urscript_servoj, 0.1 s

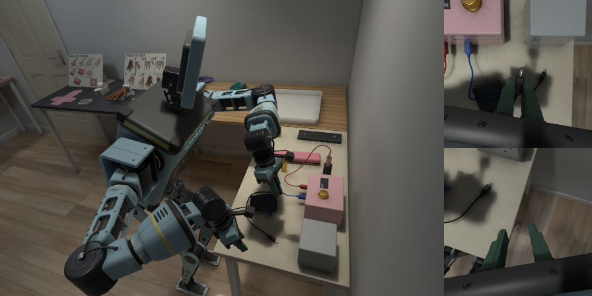R joints 110 76 -73 129 -94 78 -157, 450 -307 939, 31 19 -93, 50 -86 -1, 32. L joints 130 1 -91 88 81 -84 74, 517 -91 963, 32 -8 -94, -22 -98 0, 11. Torso joints 368. Base. Camera 643 -763 1649, -35 74 -58, 93 35 -11
servoj([1.9268, 1.3322, -1.2692, 2.2508, -1.6466, 1.3618, -2.7442]) # right
rq_move(180) # right
servoj([2.2660, 0.0231, -1.5902, 1.5277, 1.4191, -1.4632, 1.2998]) # left
rq_move(229) # left
set_torso([0.368])
set_base([0.000, 0.000, 0.0000])

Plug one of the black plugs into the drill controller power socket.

servoj([2.2346, 0.0331, -1.5977, 1.4930, 1.4379, -1.4720, 1.2858]) # left
rq_move(255) # left
set_base([0.000, 0.000, -0.0001])
